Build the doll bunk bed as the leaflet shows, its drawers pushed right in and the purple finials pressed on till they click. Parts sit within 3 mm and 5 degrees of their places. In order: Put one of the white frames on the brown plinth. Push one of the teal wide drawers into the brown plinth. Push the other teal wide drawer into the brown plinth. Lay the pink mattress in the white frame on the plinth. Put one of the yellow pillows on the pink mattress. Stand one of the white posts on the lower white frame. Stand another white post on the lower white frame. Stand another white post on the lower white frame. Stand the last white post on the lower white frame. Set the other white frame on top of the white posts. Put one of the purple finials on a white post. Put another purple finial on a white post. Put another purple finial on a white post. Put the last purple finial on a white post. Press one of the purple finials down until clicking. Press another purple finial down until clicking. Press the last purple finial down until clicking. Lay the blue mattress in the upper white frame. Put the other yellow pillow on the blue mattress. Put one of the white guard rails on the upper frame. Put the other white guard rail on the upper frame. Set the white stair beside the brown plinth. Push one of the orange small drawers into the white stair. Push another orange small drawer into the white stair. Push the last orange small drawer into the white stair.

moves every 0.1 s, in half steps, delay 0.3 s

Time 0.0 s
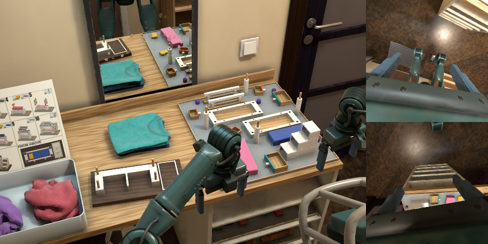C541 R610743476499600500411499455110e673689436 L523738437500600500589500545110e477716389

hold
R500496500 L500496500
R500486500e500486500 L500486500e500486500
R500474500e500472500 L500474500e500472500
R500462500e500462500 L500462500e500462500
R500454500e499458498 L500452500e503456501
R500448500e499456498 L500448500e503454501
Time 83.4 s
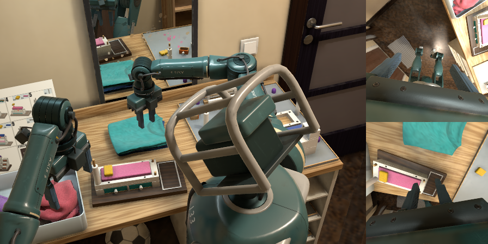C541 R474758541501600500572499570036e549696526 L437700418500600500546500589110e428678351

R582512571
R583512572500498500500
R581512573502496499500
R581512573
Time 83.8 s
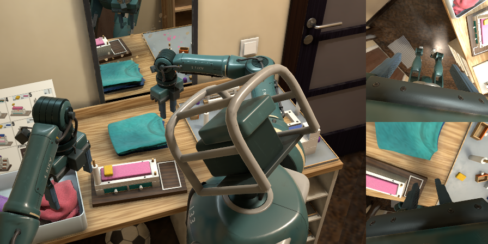C541 R492760556501600500570500571036e562700526 L437700418500600500546500589110e428678351

R582512571500498500500
R578516568500498500500
R572526562502496499500
R551532545
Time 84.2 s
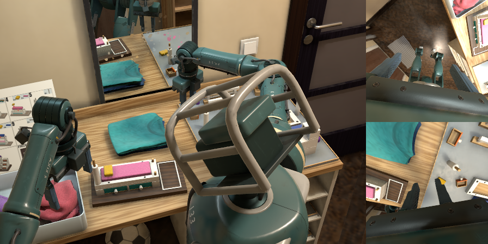C541 R507763570501600500569499572036e567701525 L437700418500600500546500589110e428678351

R525536523
R507530508
R501516502
R500504500500500500500
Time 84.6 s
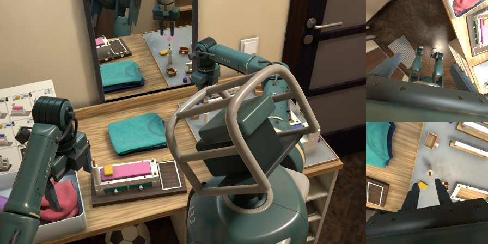C541 R522769583501600500567499574036e569704525 L437700418500600500546500589110e428678351

hold
hold
hold
hold
R497498499
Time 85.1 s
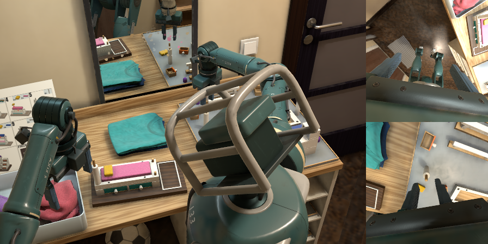C541 R523772583501600501567499574036e569704525 L437700418500600500546500589110e428678351

hold
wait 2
R500522500
R498544501e488502502 Le500500500
R498556501
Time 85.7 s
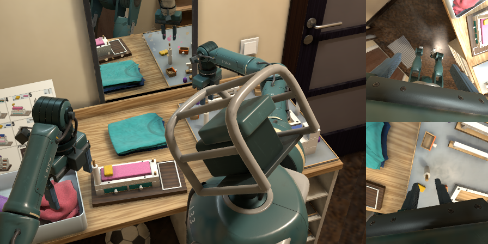C541 R522772583501600501567499574036e569704525 L437700418500600500546500589110e428678351

R498556501
R502556499
R502548499
R500538500
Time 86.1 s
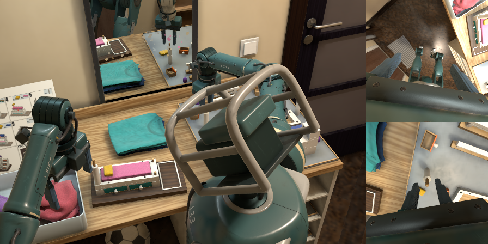C541 R522781583501600500567499574036e565706526 L437700418500600500546500589110e428678351

R498528501
hold
R501504502
hold
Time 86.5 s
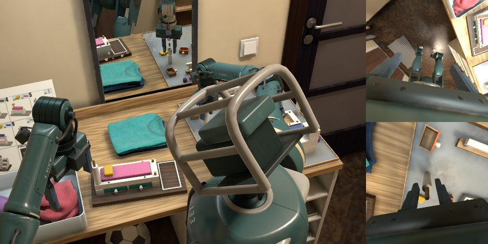C541 R522790583501600500567499574036e563709526 L437700418500600500546500589110e428678351

hold
R500500500500500500473
hold
hold
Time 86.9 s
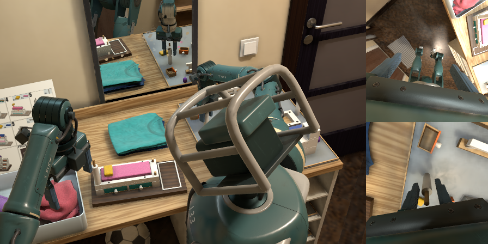C541 R522792584501600501567499574036e563709526 L437700418500600500546500589110e428678351

hold
hold
hold
R500496500
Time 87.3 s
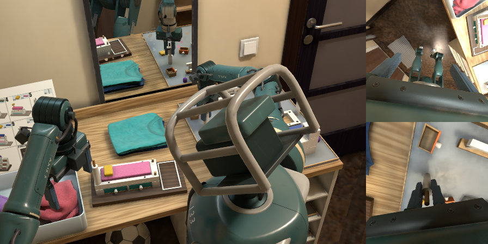C541 R522792584501600501567499574019e563709526 L437700418500600500546500589110e428678351

R500476500
R500452500
R500436500
R500430500
R500434500
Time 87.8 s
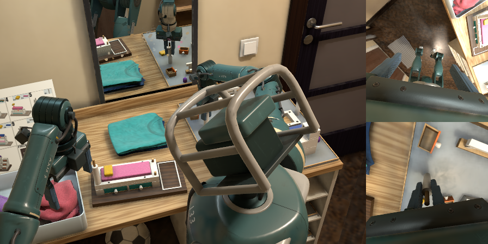C541 R522790584501600501567499574019e563708526 L437700418500600500546500589110e428678351

R497446499
R500472500
R500492500
hold
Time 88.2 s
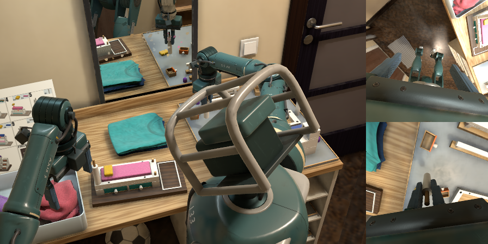C541 R522774584501600501567499574019e568704525 L437700418500600500546500589110e428678351

hold
R478498485500484500500
R452494468500466500500
R431492452500450500500
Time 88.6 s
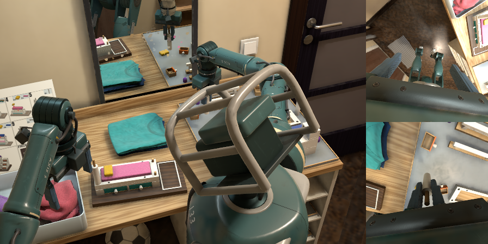C541 R522772584501600500567499574019e568704525 L437700418500600500546500589110e428678351

R421490442500440500500
R412490440500436500500e465486504
R410490439498436501500
R411490438498436501500
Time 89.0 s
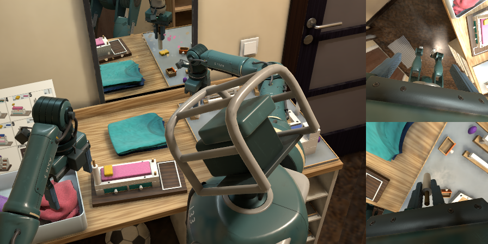C541 R509770574501600501539499592019e565703526 L437700418500600500546500589110e428678351

R413492437500436500500
R412492440500436500500
R411490441500436500500
R411490441498436501500
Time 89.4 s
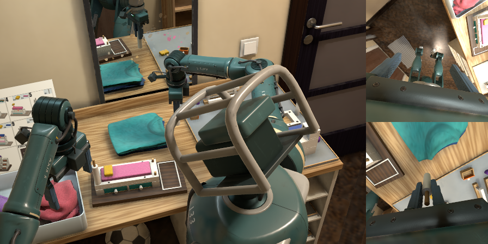C541 R490768561500600501491499600019e556701526 L437700418500600500546500589110e428678351

R412492440498436501500
R412494440500436500500
R412492440500436500500e426488483
R412490440500436500500e425492478
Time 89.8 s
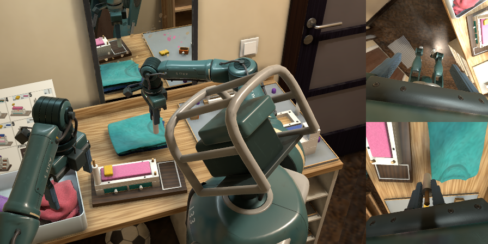C541 R471766548500600501446499584019e542700526 L437700418500600500546500589110e428678351

R412490440501436502500e423496475
R412492440500436500500
R410492439500436500500
R411492438498436501500
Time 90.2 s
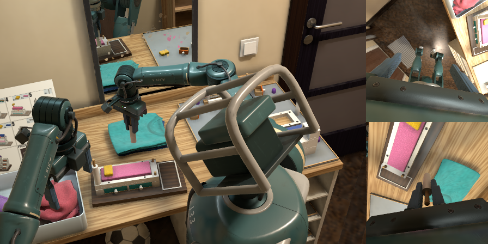C541 R455765536500600501416499554019e529698522 L437700418500600500546500589110e428678351

R415494440499436503500
R428506451501444502500
R444518463501456502500
R470526480500476500500
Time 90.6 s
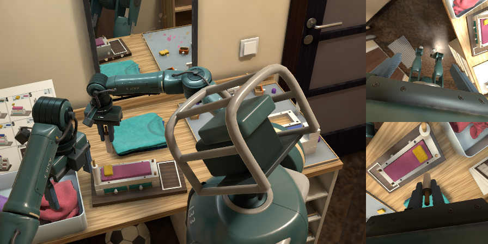C541 R434763522499600500400499504019e507700511 L437700418500600500546500589110e428677351

R490528494
R499516503
R501506502
hold
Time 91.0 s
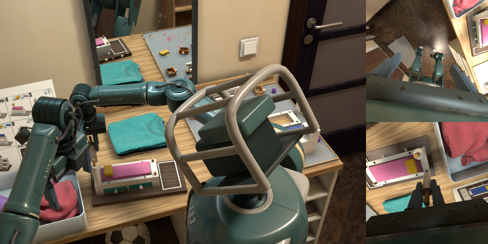C541 R426768517499600500401499483019e499703504 L437700418500600500546500589110e428677351

hold
R502510499
R502518496
R502520496
R503518498
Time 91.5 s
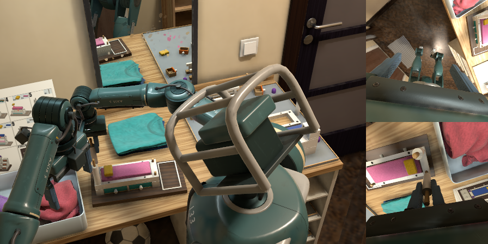C541 R426769517499600500401499483019e499704505 L437700418500600500546500589110e428677351

R502520499500498500500
R500520500
R500520500
R500516500
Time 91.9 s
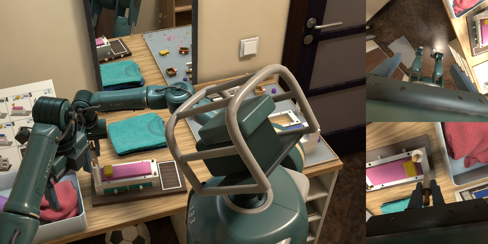C541 R427773516499600500401499483019e500706505 L437700418500600500546500589110e428677351

R500508500
hold
R500506500
hold
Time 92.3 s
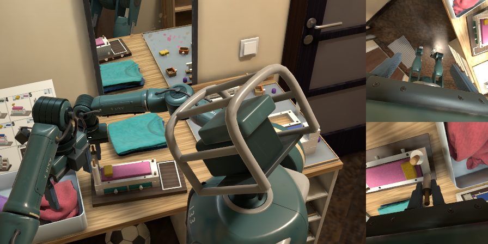C541 R427776516499600500402499482019e499707504 L437700418500600500546500589110e428677351

R500506500500500500517
hold
hold
hold
R500494500
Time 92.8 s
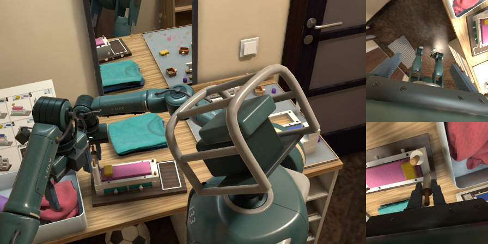C541 R427777516499600500402499482025e499707504 L437700418500600500546500589110e428678351

R500476500
R500456500
R499444498
R500442500500502500500
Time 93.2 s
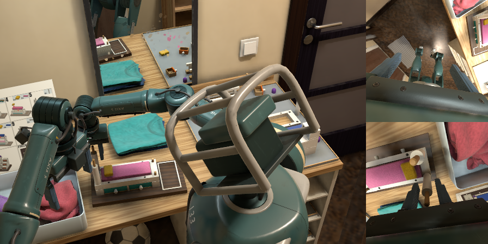C541 R427775516499600500402499482036e499707505 L437700418500600500546500589110e428678351

R508440502500508500500
R521444504500518500500
R549460509500536500500
R577478514500554500500
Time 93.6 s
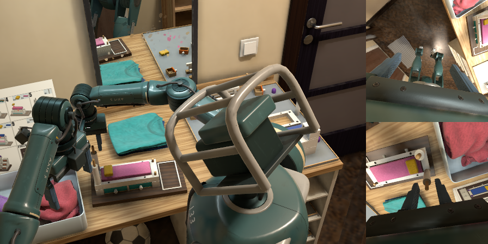C541 R427763516499600500401499485036e501700506 L437700418500600500546500589110e428677351

R592490519500564500500e592480556
R596492519499568498500e591482547
R595496517499568498500e589488539
R595498517499566498500e592492532
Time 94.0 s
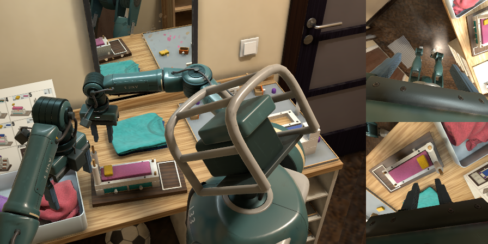C541 R441756519499600501402498520036e516695516 L437700418501600500546500589110e428678351

R596498519500566500500
R594498520500566500500
R595498517497568499500
R595498517499568498500
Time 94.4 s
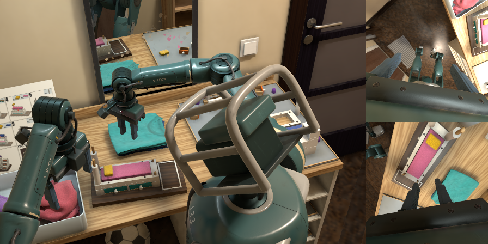C541 R459756522499600501419499559036e531693522 L437700418501600500546500589110e428678351

R595498517499566498500
R592498516499564498500
R592496516500564500500
R590496516500562500500
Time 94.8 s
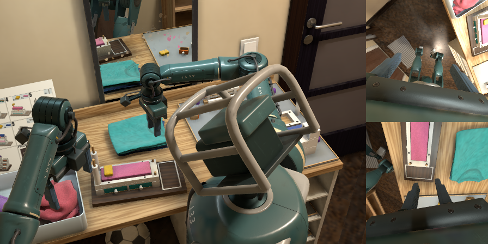C541 R479755526500600501458499591036e552695526 L437700418501600500546500589110e428678351

R572498514499550498500
R550500511499536498500
R525500504499518498500
hold
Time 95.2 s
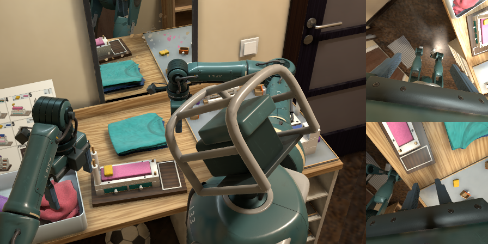C541 R500754529500600501506499600036e575701523 L437700418500600500546500589110e428678351

R500500500
R500500500500500500500
hold
hold
B499498501
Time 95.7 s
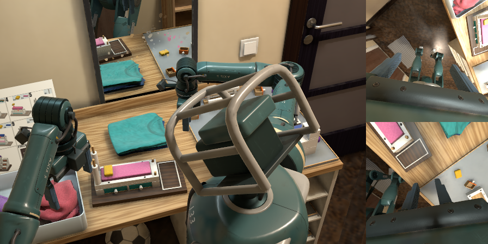C541 R503754530500600501515499599036e578702522 L437700418500600500546500589110e428678351

B496495503
B493490505
B489486507
B487482509
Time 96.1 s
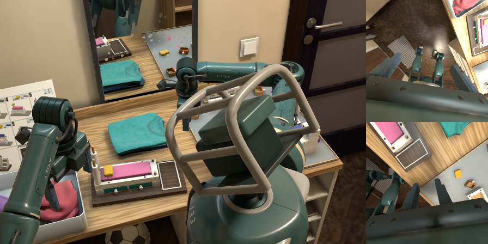C541 R504754530500600501514499599036e579702523 L437700418501600500546500589110e429678351

B485478511
B482474512
B480471514
B478469515
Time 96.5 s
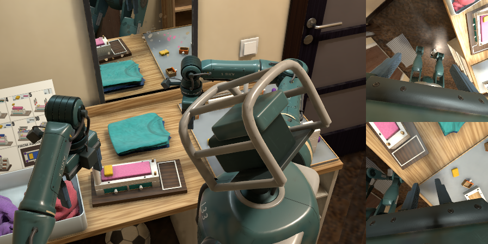C541 R508754533500600501512499599036e583702528 L445700420501600500543500590110e438678353

B477467516
B475464517
B474462519
B474462519
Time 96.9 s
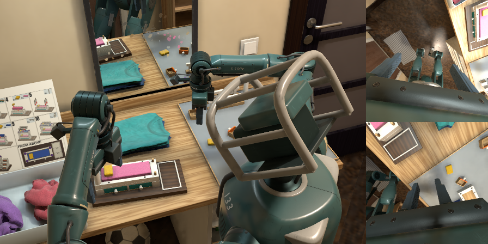C541 R516754540500600501507499600036e592702538 L458700423501600500539500592110e454678356

B474462519
B473461519
B473461519
B474462518
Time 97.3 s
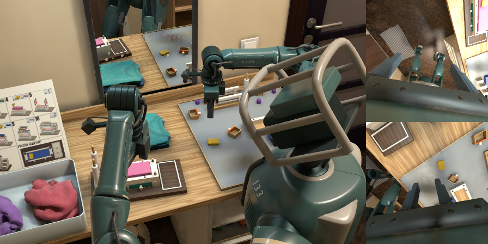C541 R526754548500600501502499600036e601702550 L474700428500600500534500594110e474678361

B475464518
B476465517
B478468516
B479470514
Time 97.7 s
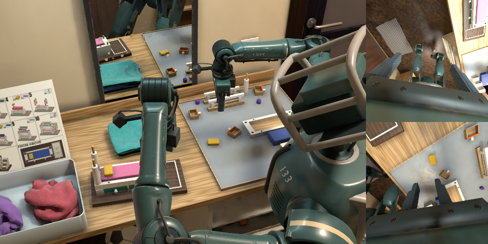C541 R534754556500600501496499600036e609702563 L490700434500600500529500596110e493678367

B481473513
B484477512
B486480510
B488484508
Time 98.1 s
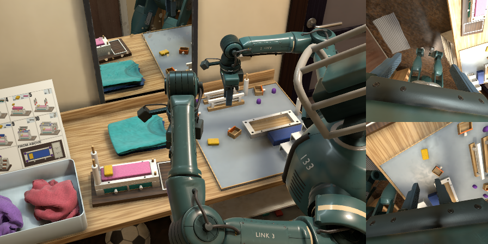C541 R541754564500600501492499600036e616702573 L502700440500600500525500597110e508678372

B491488506
B495492504
B498496502
hold
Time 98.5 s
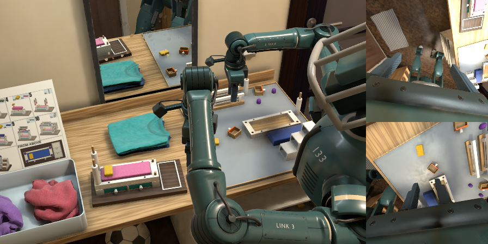C541 R545754568500600501489499599036e619702579 L509700443500600500522500598110e517678376

hold
R500500500
hold
hold
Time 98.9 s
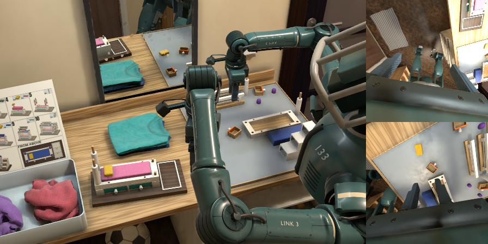C541 R545754568500600501489499599036e619702580 L510700443500600500522500598110e518678376

hold
R522504510500518500500
R548508523500536500500
R570510534500552500500
R582512538500560500500
R587514540500566500500
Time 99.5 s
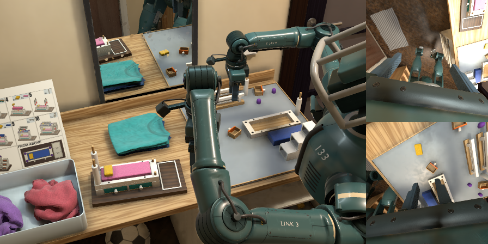C541 R546754569500600501494499600036e621702580 L509700443501600500522500598110e518678376

R588514542500568500500
R588514542499566498500e575534466
R588514542501566497500e569536463
R587514543502566499500
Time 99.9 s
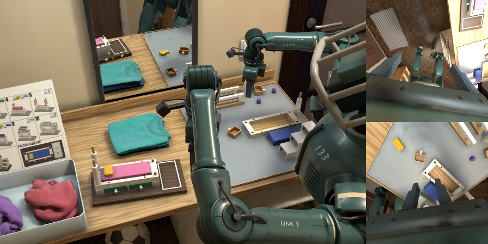C541 R565757578500600500542500591036e643710575 L510700443501600500522500598110e518678376

R587512543500566500500
R588512542499566498500
R590512541499566498500e555494459
R588512542502566499500e550498458
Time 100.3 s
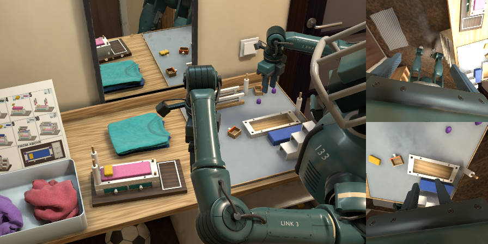C541 R584760587500600500580500560036e658716566 L510700443501600500522500598110e518677376

R587512543502566499500
R580520539500562500500
R572530533499556498500
R546536520499538498500e513510483
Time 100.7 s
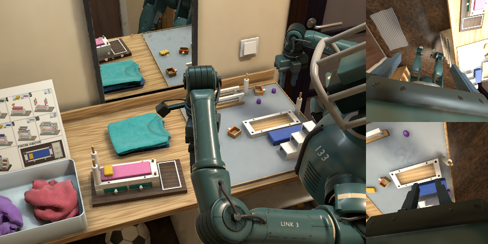C541 R601763595501600500598499520036e666716559 L510700443501600500522500598110e518678376

R519538510502516499500e506514490
R504526502502504499500
hold
hold
